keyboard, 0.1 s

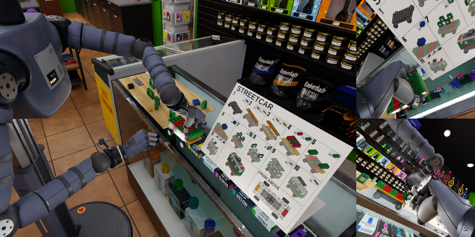R -73 601 697, 78 50 39, 45 -87 23, 0, tips 21 44 80, 17 48 125, 6 43 74, -10 40 66, -22 39 60. L 66 603 756, -2 100 -1, -83 -2 -56, 39, tips 15 -10 124, 15 -83 125, 7 -45 63, -10 -43 56, -22 -42 51. Base. Camera 674, 0 58 82, 100 0 0

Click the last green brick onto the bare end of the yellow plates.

L> f1 x15
